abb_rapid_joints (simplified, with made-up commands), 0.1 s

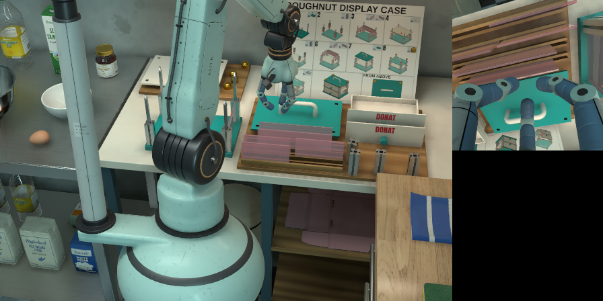R joints 24 7 121 4 45 -72, 346 -154 152, 1 0 -100, 70 71 0, 25, tips 0 -20 146, 18 10 146, -18 10 147. Torso joints 280. Base. Camera -1046 -285 1088, 77 16 -61, 17 -98 -3
MoveAbsJ [23.9,7.0,120.8,4.4,45.0,-72.1], v10, fine, tool0;
g_MoveTo 25.2;
Set_thumb [0.0,-20.5,146.3];
Set_index [17.8,10.3,146.3];
Set_middle [-18.2,10.1,147.0];
Set_torso [280.0];
Set_base [0.0,0.0,0.0];

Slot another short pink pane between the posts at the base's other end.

MoveAbsJ [27.3,7.7,120.7,4.9,44.8,-67.0], v150, fine, tool0;
Set_thumb [0.0,-21.2,146.4];
Set_index [17.9,10.2,146.2];
Set_middle [-18.1,9.9,147.0];
Set_base [-0.1,0.0,0.0];
